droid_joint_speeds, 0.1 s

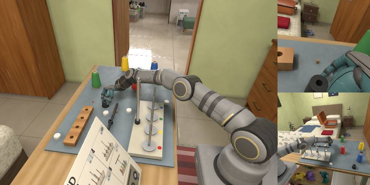R joints 49 76 14 37 30 36 -24, 611 -366 39, 28 38 -88, 82 -58 1, 17, tips 13 18 104, 13 59 105, 5 37 59. Torso joints 530. Base. Camera 362 376 662, 8 -80 -59, -99 -11 3

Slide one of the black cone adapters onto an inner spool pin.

[0.00, 0.00, 0.00, 0.00, 0.00, 0.00, 0.00, 0.97, 0.000, 0.000, 0.000, 0.000, 0.000, 0.000, 0.000, 0.000, -0.015, 0.000, 0.000, 0.000, 0.00]
